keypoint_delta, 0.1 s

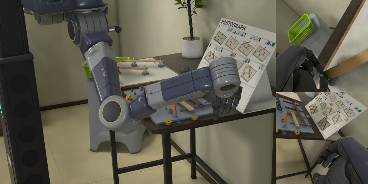R 198 500 1231, -8 95 30, 34 -26 90, 20, tips 15 30 124, 21 64 126, 4 64 125, -12 65 122, -28 67 109. L -189 585 2206, -3 100 0, -19 -1 -98, 4, tips 18 -33 107, 18 -59 108, 6 -45 65, -10 -42 57, -22 -42 52. Base. Camera 629, -2 33 94, 100 6 0

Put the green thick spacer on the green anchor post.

R500500500t500499500i500500500m500501500r500500500l500500500 L500500500501500505499500496t499501500i500499500m500500500r500500500l500500500 B500500500
